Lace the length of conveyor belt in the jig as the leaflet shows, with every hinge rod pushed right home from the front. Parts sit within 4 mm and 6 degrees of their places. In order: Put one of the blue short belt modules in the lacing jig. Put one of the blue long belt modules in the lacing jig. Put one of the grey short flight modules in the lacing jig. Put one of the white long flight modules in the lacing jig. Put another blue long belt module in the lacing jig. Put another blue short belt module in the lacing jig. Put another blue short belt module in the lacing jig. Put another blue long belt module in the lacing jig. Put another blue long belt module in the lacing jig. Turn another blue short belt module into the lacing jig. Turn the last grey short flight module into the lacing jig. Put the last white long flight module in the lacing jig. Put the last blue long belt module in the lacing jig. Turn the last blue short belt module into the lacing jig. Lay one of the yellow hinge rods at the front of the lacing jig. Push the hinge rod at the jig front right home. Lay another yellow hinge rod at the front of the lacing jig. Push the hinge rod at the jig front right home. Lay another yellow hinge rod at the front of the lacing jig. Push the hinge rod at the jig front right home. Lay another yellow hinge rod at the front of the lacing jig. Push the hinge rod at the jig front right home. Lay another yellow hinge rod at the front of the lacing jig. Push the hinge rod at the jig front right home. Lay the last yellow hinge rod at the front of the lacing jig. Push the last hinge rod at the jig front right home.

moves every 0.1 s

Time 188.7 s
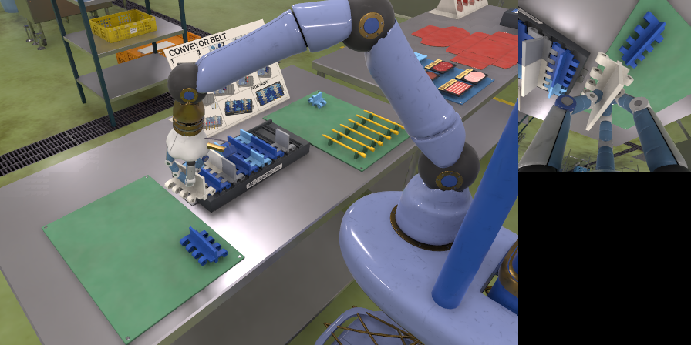C539 R465641429488598515428502430001t500489646i506504645m495505644e544558422

R521499541
R521499541501501499500t499523486
R521500541501501499500
R521500542
R521499542500501499500
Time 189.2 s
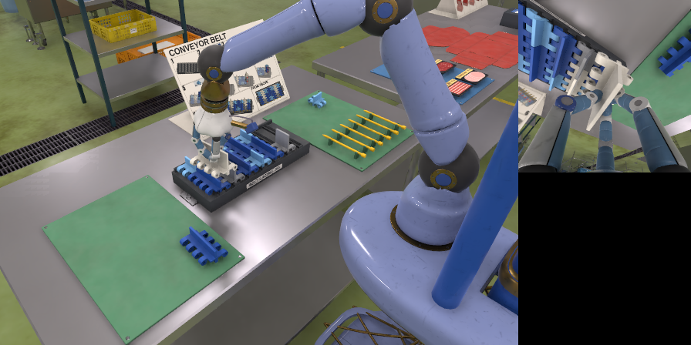C539 R476642452490598516427503431001t500489646i506504645m496505644e552554429

R521498542
R522499542501501499500
R522499541501501499500t499523486i476485480
R521499541t499523486
R521499542501501500500t499523486
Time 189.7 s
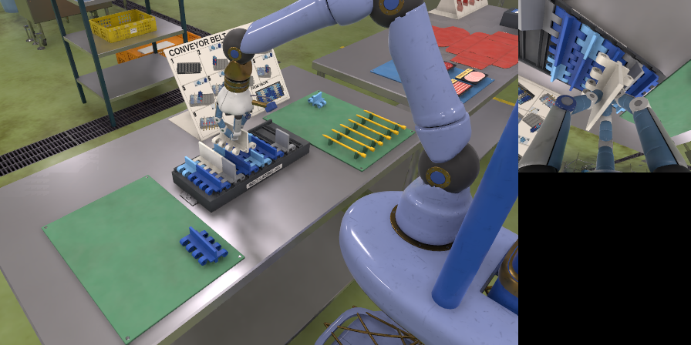C539 R488641475491598516426504432001t500489646i506505645m495505644e559552435

R520499541t499523486i477485480
R521499541501501499500t499523486
R521500541500501499500t499523486
R521500541t499523486
R521500540t499523486
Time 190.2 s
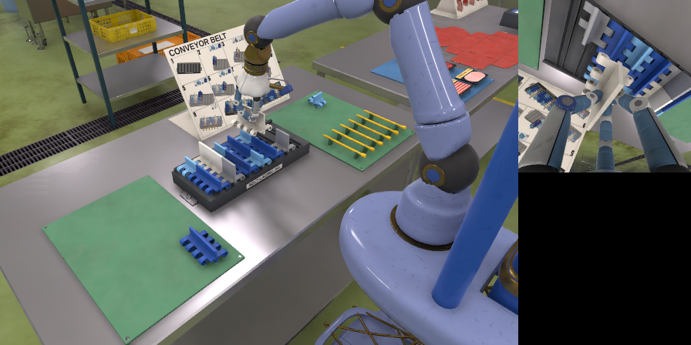C539 R499641497492598516426505433001t500489646i506505645m495506644e563554443

R520501539t499523486
R516507533t499522486
R512514525t499522486
R506519514t499523486
R502523504t499523486
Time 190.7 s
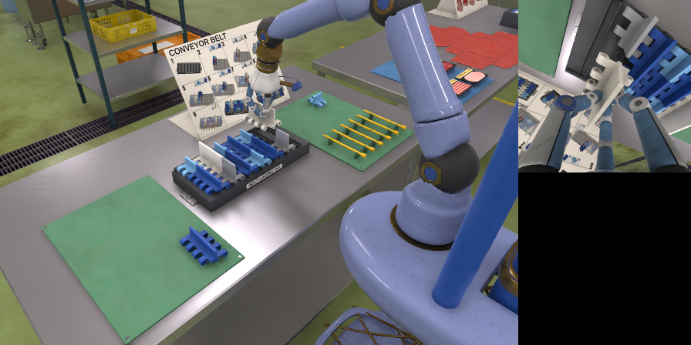C539 R505648511492598516426505433001t500489646i505505645m496506644e564558451

R501521500t499522486
R501516499t499522486
R500511499t499523486
R499507500t499523486
R500504500t499522486
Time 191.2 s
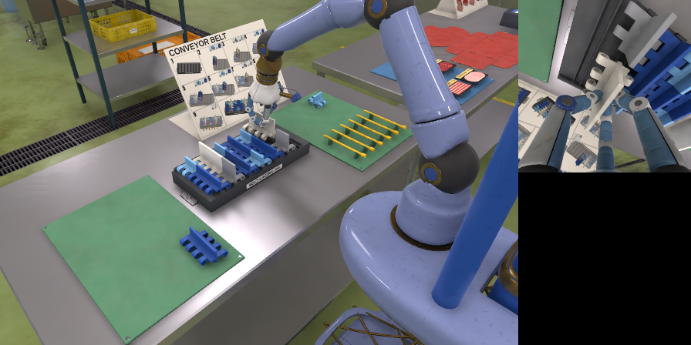C539 R505655511492598517426505433001t500489646i505505645m496506644e562560453

Rt499522486
Rt499522486
Rt499523486
Rt499522486
Rt499522486
Rt499522486
R502499498500502500500t499522486
R503499496500504500500t499522486
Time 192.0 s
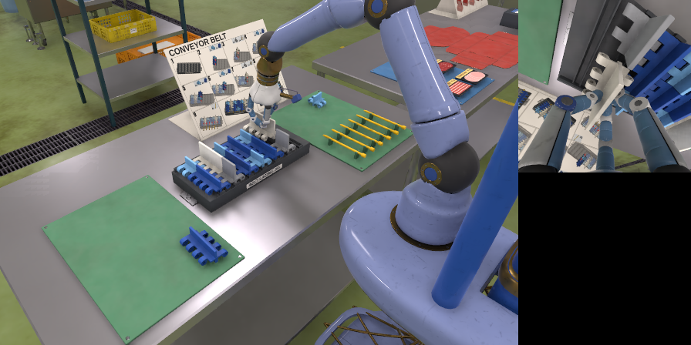C539 R506655510492598517424505435001t500489646i505505645m496506644e562560453

R503500495500504500500t499522486
R503500496500503500500t499522486
R503500498500503500500t499522486
R502500499t499522486
R501500499t499522486
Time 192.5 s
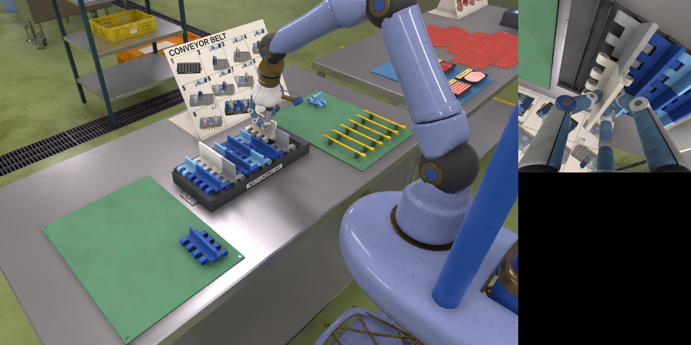C539 R507656508493598517421505439001t500489646i505505645m496506644e562558451

R500501500t499522486
R500502500t499522486
R501502500t499522486
R501503500t499522486
R500503500t499522486
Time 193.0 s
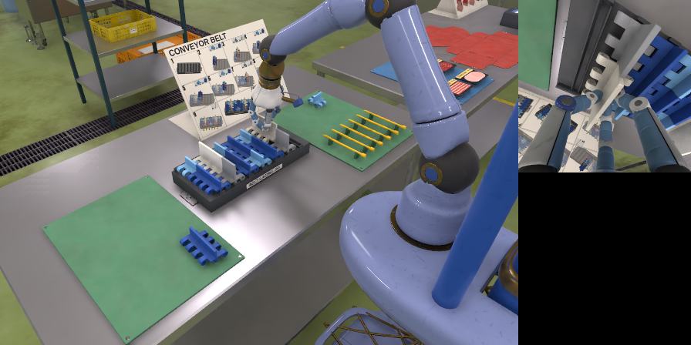C539 R507657508493598517421505439001t500489646i505505645m496506644e562559452

R500504500t499522486
R500504500t499522486
R500504500t499522486
R500504500t499522486
R500504500t499522486
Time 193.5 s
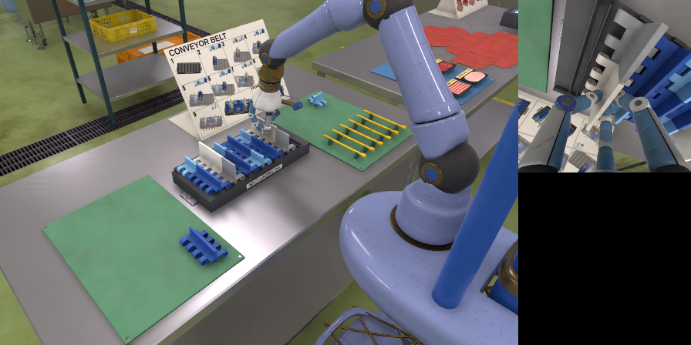C539 R507660508493598517421505439001t500489646i505505645m496506644e562560453

R500503500t499522486
Rt499522486
Rt499522486
R501500500t499522486
Rt499522486
Rt499522486
R500500500t499522486
Rt499517490i482488486m516489488
Rt500506497i493496496m506496496
Rt500499500i501500500m499500500
Rt500499500i501500500m499500500
Rt500499500i501500500m499500500
Rt500498499i501500499m498500499
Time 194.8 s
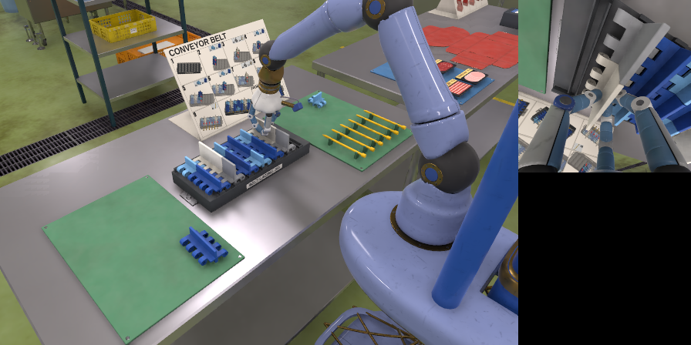C539 R507660508493598517421505439006t500487647i508507646m494507645e561560453

Rt500495499i506503499m494502500
Rt500491500i510504500m488504501
Rt500493500i510504501m486504502
Rm492502502
Rm498500501
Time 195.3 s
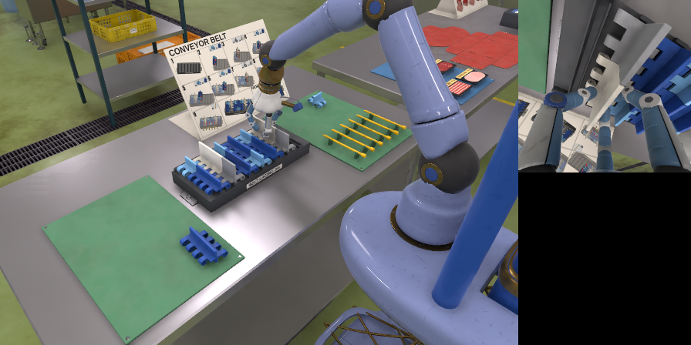C539 R507661508493598517421505439027t500478646i518511646m481511646e561560453

Rt500500501
hold
Ri500499500
hold
R500498500
R500491500
R500482500
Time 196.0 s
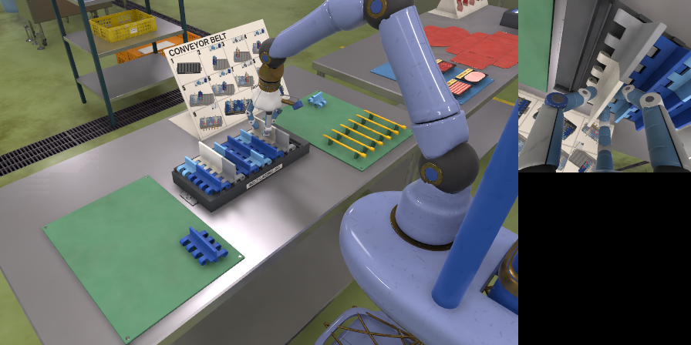C539 R507658508493598517421505439027t500478647i519510646m482511646e562559452

R500473500
R499469497
R494475483499500499500
R488485468
R484494459499500499500
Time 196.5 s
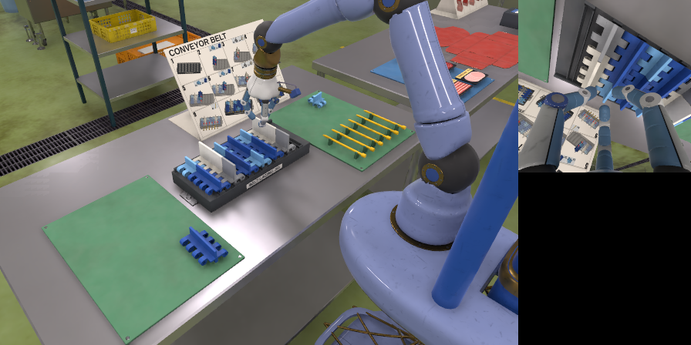C539 R504646499493598517421505439027t500478647i519510646m482510646e564554446

R484498455498500498500i501501500m499501500
R484500454497499498500
R483500453497499499500t500499499
R484500453497500499500
R484500452497500499500t500499500
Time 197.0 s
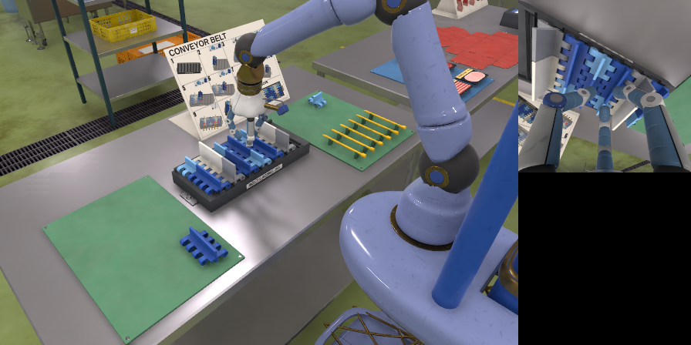C539 R495646473496599513422505438029t500477646i520511646m481511646e561552437

R483500454497499498500
R483500455i501500500m499500500
R483500455498500499500
R483499454497500499500t500499500i501501500
R483499454497499499500
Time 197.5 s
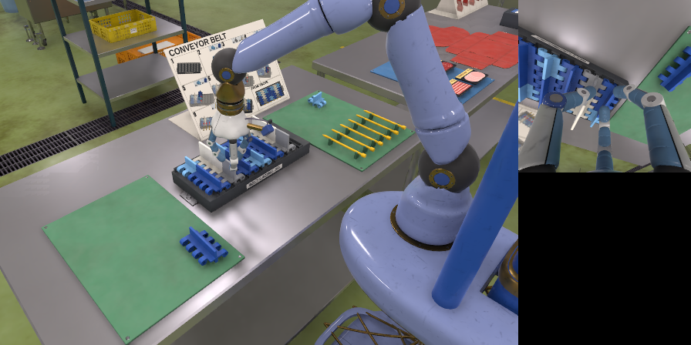C539 R485646448498600509422504437031t500477647i520512646m480511646e556552430

R484499454497499499500
R484499454498499499500
R484501454498500499500
R484501454497500499500
R484501454497499499500
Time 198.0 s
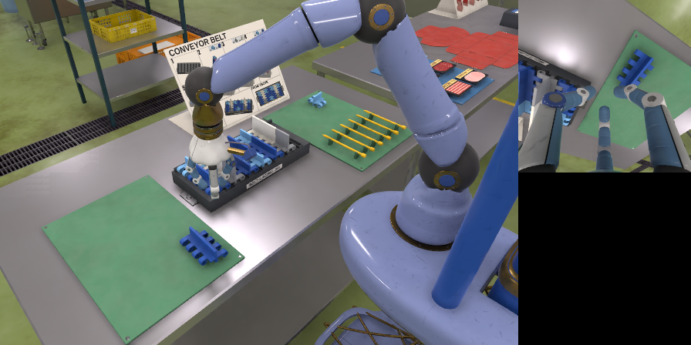C539 R477646423501600505423504437031t500476647i521512646m480511646e548555424

R484503454497499499500
R485507457498500499500
R489519470
R494530483499500500500
R497531494
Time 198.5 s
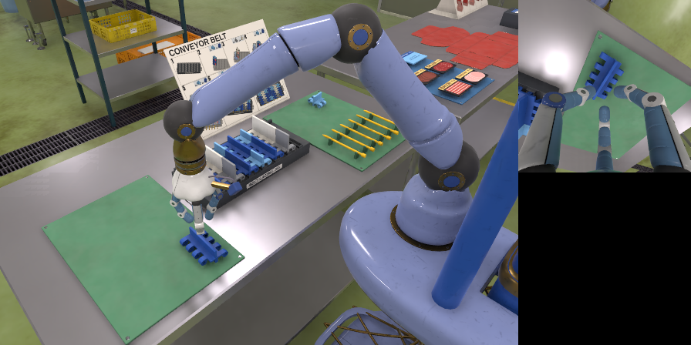C539 R471656406503600502423504436031t500476647i521512646m480511646e538562418

R499527499
R501520500
R501513500
R500507500
R500502500
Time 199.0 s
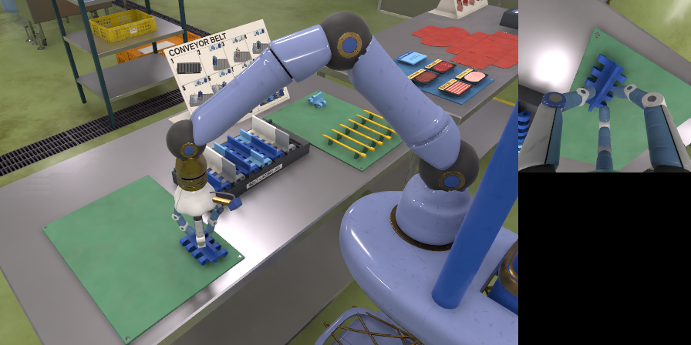C539 R471664406502600502423503436031t500476647i521512646m480511646e535565419

hold
hold
R500504501500499500500
R499508502
R499511501
R500512500
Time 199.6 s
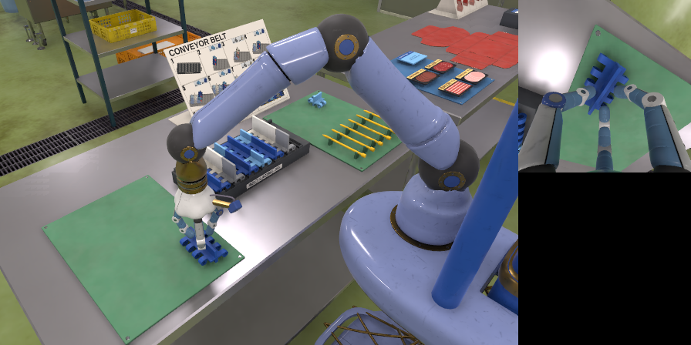C539 R470667406502600502424503435031t500476647i521512646m480511646e533566419

R501511500
R500508500
R500504500
hold
hold
Rt500503500i498499500m502499500
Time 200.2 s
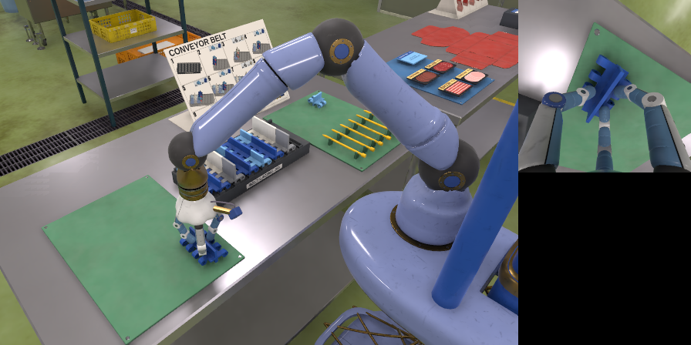C539 R470670406502600502424503435031t500476647i521512646m480511646e532568419

R500500500t500505500i496497500m504498500
Rt500505500
Rt500505500i496497500m504498500
Rt500505500i496498500m504498500
Rt500505500i496498500
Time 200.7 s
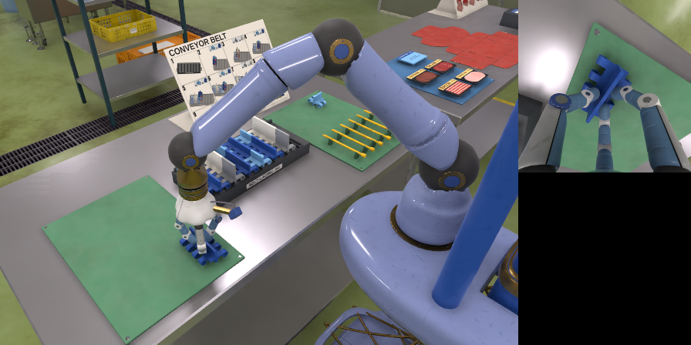C539 R470671406502600502424503435019t500484647i516509647m485509646e532568419

Rt500505500i496498500m504498500
Rt500505500i496498500m504498500
Ri496497500m504498500
Rt500500499i495497500m500499500
Ri495497499m499500500
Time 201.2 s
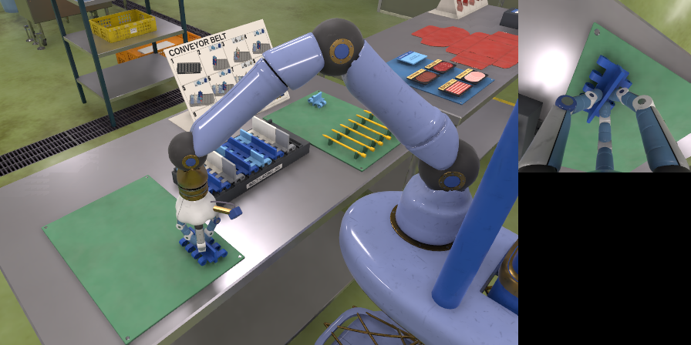C539 R470670406502600502424503435010t500488648i512507647m489507647e532568419

Rt500500499
Rt500511495i490493493m511493494
Rt500519490i482488486m521488486
Rt500524485i476485480m526484480
R500499500t500523486i479484482m520486484
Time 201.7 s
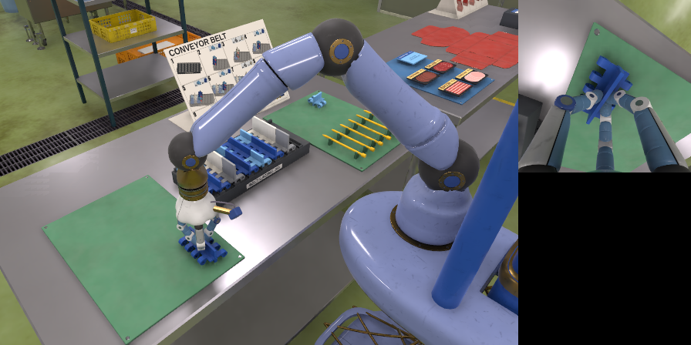C539 R470671406502600502424503435002t500489646i506505645m494506644e532568419

R500494500m518485485
R500487500
R501481500t500522487i480483482
R500477500
R500472501
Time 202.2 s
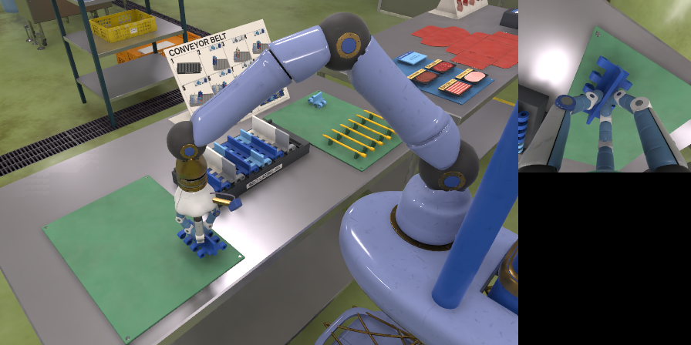C539 R471663406502600502424503435001t500489646i505505645m494506644e535565419

R500467502
R503464505i481482482m517484485
R507464511
R512470522
R516480532
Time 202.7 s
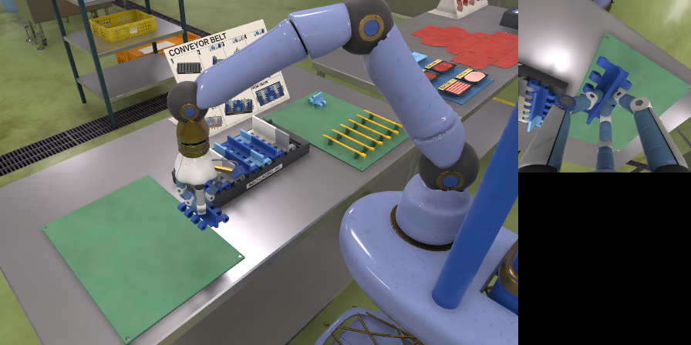C539 R473645412502600502424503435001t500489646i505505645m494505644e544558420

R520490538500499500500i481481483m516483486
R521496540
R522498541
R522499540501500499500
R522500541501499498500t500523486i483481483
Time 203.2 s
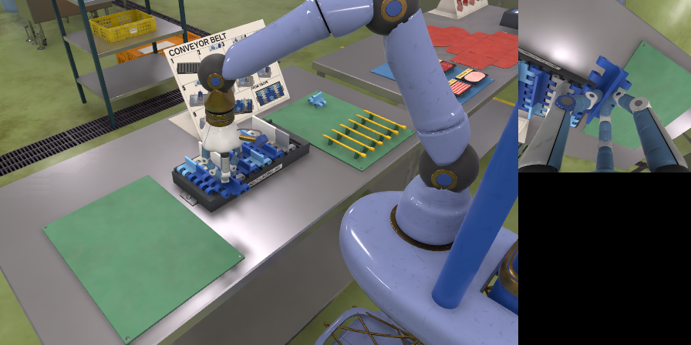C539 R485643433502600502424503435001t500489646i505505645m494505644e555552426

R521499541
R520499540
R521499541t500524485m515483486
R521499541
R522499540501500499500
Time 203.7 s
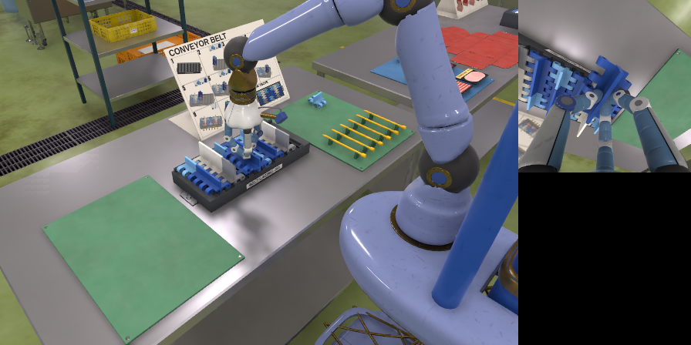C539 R496642456502600502425503434001t500489646i505505645m494505644e562550432

R522500539501499499500i484481484m514483487
R521500539
R521500540
R522499541501500499500
R522500541m513483488
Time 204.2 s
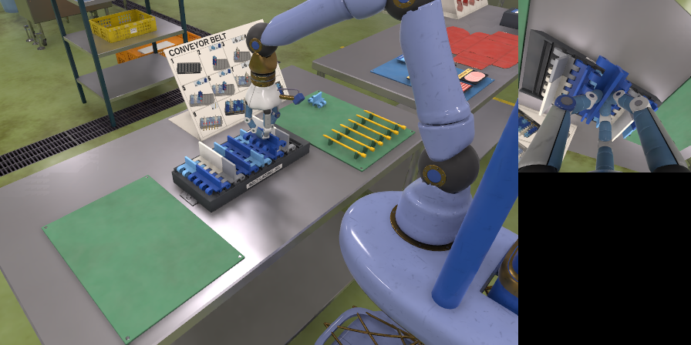C539 R508642478504600503426505433001t500489646i505504645m494505644e566550438

R521500540
R522500540i485480485m512483488
R522500540501499499500
R521500538
R520502537501500500500
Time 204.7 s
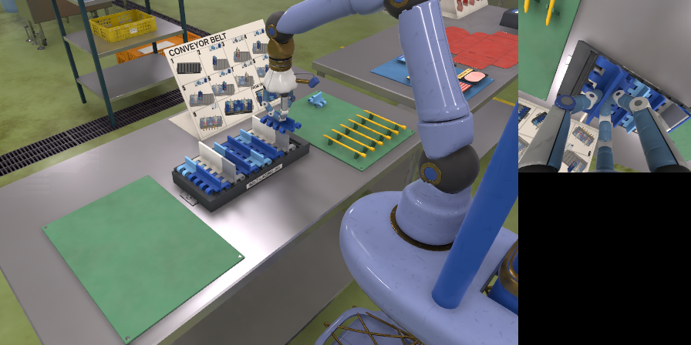C539 R519642499505600504426506433001t500489646i505504645m494504644e569553446

R516508530
R511516520t500525484i486480485m511483488
R505521510
R502523503
R500520499
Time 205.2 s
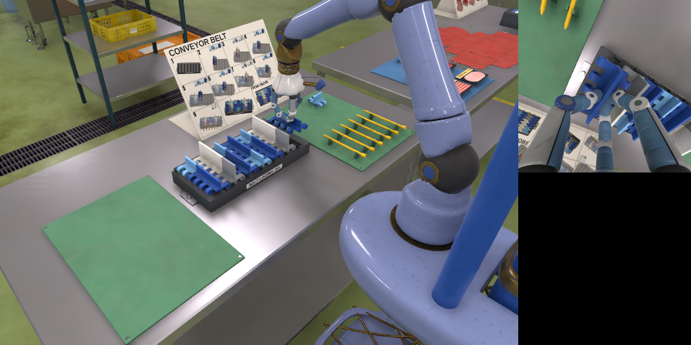C539 R524651509504600504426506433001t500489646i505504645m494504644e568557452

R500516499i487480486m510482489
R500510500
R500507500
Rt500523486i477486480m521487482
hold
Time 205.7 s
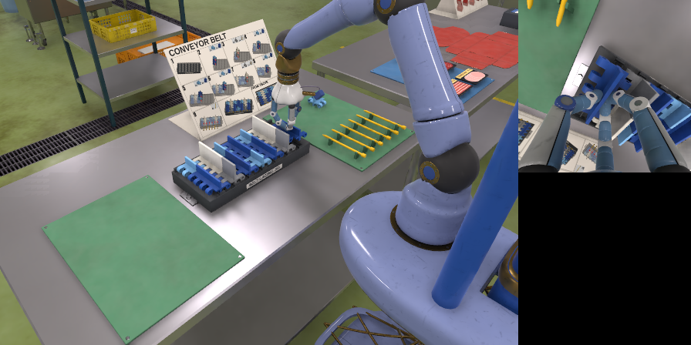C539 R524657509504600504426506433001t500489646i505505645m494505644e567558454

hold
R501500499i478485481m521486483
R501501499499501500500
R501501499498501500500
R501501499
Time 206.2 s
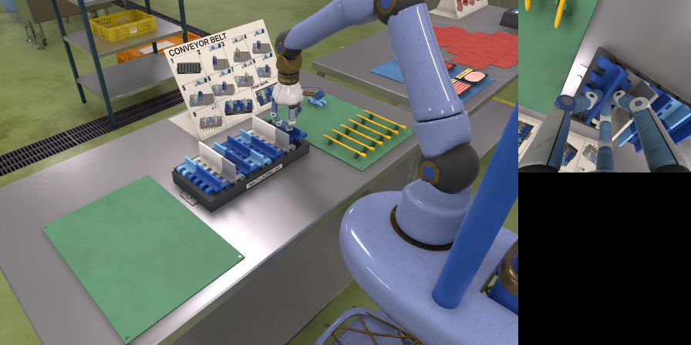C539 R524658509504600503426505433001t500489646i505505645m495505644e567558455

R500502500
R500502500
R500503500
R500504500
R500504500
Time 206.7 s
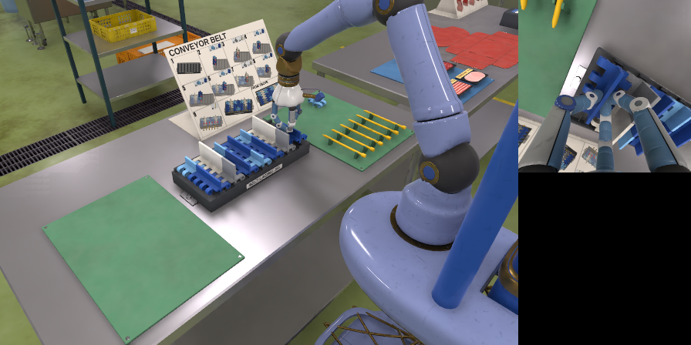C539 R524659509504600503426505433001t500489646i505505645m495505644e567559455

R500504500
R501504500
R500504500
R500504500
R500504500
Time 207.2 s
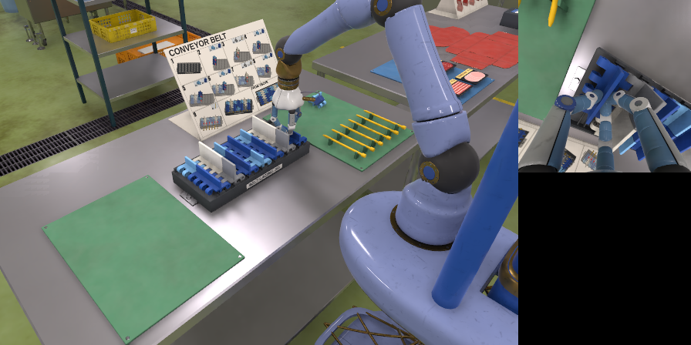C539 R524662509504600503426505433001t500489646i505505645m495505644e566560456

hold
hold
R500500500
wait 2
R500501500t500512494i488492491m511492492
Rt500501500i499500500m501500500
Rt500499500i501500500m499500500
Rt500499500i501500500m499500500
Rt500498499i501500499m499500499
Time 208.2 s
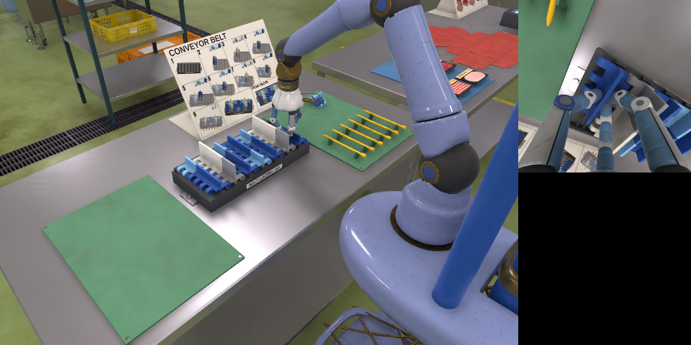C539 R524662509504600503426505433006t500487647i507507646m493507645e566560456

Rt500498499i502501499m498501499
Rt500492500i509504501m492503501
Ri512505501m491503502
Rt500495500i509503501m492503502
Rt500499500
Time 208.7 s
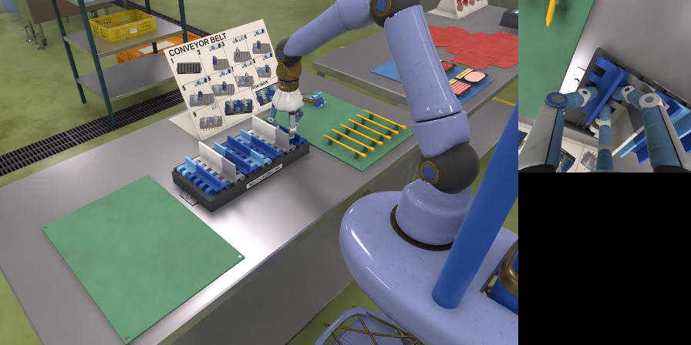C539 R524663509504600503426505433025t500479646i518511646m484510646e566560456

hold
hold
R500491500
R501482501t500499500m499500500
R503478505500502501500
R505478509500503501500
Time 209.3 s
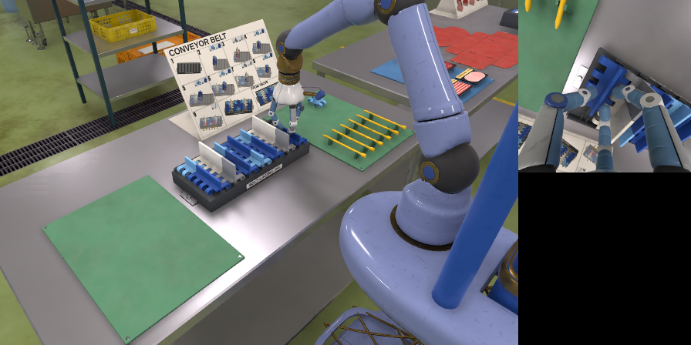C539 R525656509504600503425505434026t500478647i518511646m482511646e568558455

R505482512499504501500
R506488511499504501500
R504493508500503501500
hold
hold
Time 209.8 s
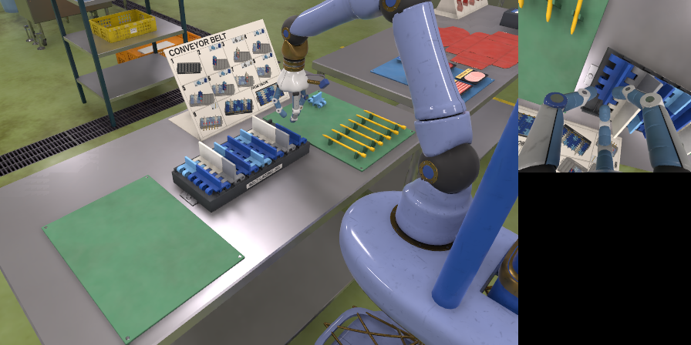C539 R527651514502600502421503438027t500478647i518511646m482511646e570557455

hold
hold
B500494500
B500484500
B499473500
R501500501 B499464500
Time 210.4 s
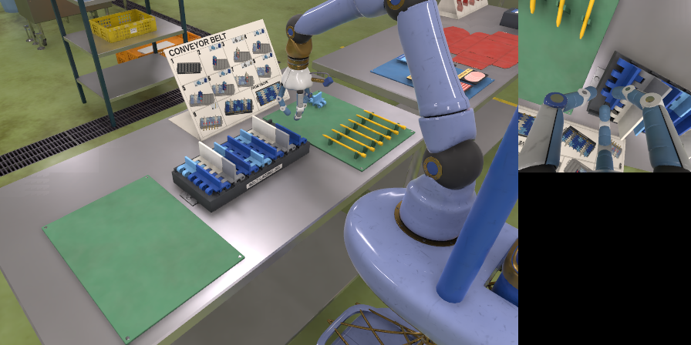C539 R532651518502600502421503438027t500478647i518511646m482511646e575557459

B499457500
B499452500
B499449500
B499449500
B499452500
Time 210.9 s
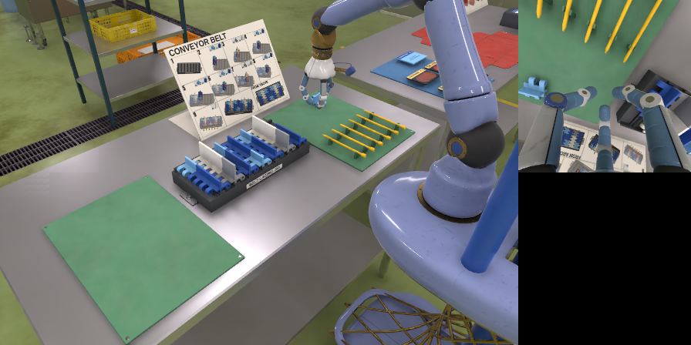C539 R551651536502600502421503438027t500478647i518511646m482511646e594558477

B499458500
B499465500
B499474500
B500485500
R499500498500500500500
